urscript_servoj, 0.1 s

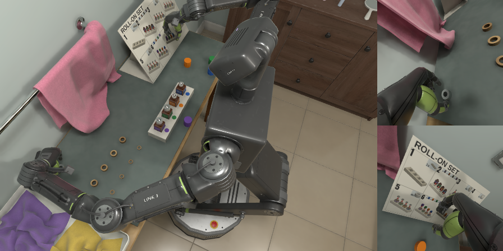R joints 58 105 -54 134 -113 68 -117, 352 -426 983, 0 0 -100, 91 -42 -1, 33, tips 15 23 124, 23 71 125, 6 71 125, -10 41 66, -21 39 60. L joints 70 36 -73 53 106 -62 -66, 618 239 829, 8 3 -100, -34 94 0, 28, tips 15 -17 124, 15 -76 125, 7 -43 74, -10 -40 66, -21 -39 60. Torso joints 384. Base. Camera 95 491 1836, 7 -49 -87, -97 -25 6
servoj([1.0050, 1.8376, -0.9445, 2.3361, -1.9778, 1.1905, -2.0406]) # right
rq_move(168) # right
set_thumb([0.015, 0.023, 0.124]) # right
set_index([0.023, 0.071, 0.125]) # right
set_middle([0.006, 0.071, 0.125]) # right
set_ring([-0.010, 0.041, 0.066]) # right
set_little([-0.021, 0.039, 0.060]) # right
servoj([1.2264, 0.6350, -1.2683, 0.9181, 1.8426, -1.0788, -1.1581]) # left
rq_move(182) # left
set_thumb([0.015, -0.017, 0.124]) # left
set_index([0.015, -0.076, 0.125]) # left
set_middle([0.007, -0.043, 0.074]) # left
set_ring([-0.010, -0.040, 0.066]) # left
set_little([-0.021, -0.039, 0.060]) # left
set_torso([0.384])
set_base([0.000, 0.000, 0.0000])

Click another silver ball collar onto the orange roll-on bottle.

set_index([0.024, 0.070, 0.125]) # right
set_middle([0.006, 0.071, 0.126]) # right
set_ring([-0.010, 0.041, 0.065]) # right
set_little([-0.021, 0.039, 0.059]) # right
servoj([1.2233, 0.6241, -1.2655, 0.8977, 1.8434, -1.0790, -1.1710]) # left
set_little([-0.021, -0.039, 0.059]) # left
set_base([0.000, 0.000, 0.0001])
